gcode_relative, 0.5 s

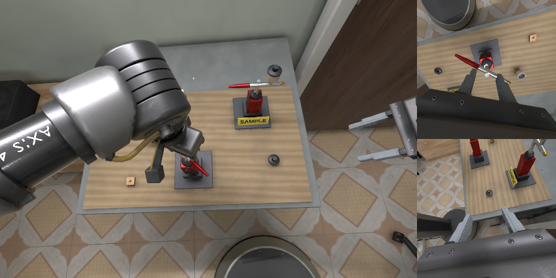R 500 -194 194, 10 66 -74, 99 -14 0, 66. L 552 210 205, 0 0 -100, 56 83 0, 44. Camera 386 139 683, 36 1 -93, -17 -98 -8

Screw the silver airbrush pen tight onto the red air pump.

T2 G91 G1 X0.0 Y-0.3 Z-28.1 A0.0 B-0.3 C33.2 S44.2
